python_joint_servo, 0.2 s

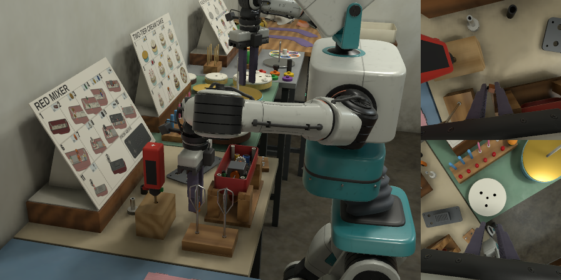R joints 134 71 -110 118 -68 103 -93, 351 -328 1047, 0 0 -100, -65 -76 0, 30. L joints 108 41 -118 117 95 -70 67, 396 168 865, 0 0 -100, -8 -100 0, 21. Torso joints 333. Base. Camera 114 1247 1549, 20 -89 -41, -97 -23 1
right.servo_j([2.341, 1.242, -1.927, 2.067, -1.184, 1.790, -1.616])
right.gripper.move(0.030)
left.servo_j([1.884, 0.716, -2.054, 2.036, 1.666, -1.220, 1.171])
left.gripper.move(0.021)
torso.move(0.333)
base.move(0.000, 0.000, 0.000)

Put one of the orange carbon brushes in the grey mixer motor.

right.servo_j([2.341, 1.243, -1.928, 2.067, -1.184, 1.790, -1.617])
left.servo_j([1.969, 0.739, -1.980, 2.044, 1.775, -1.320, 1.135])
left.gripper.move(0.000)
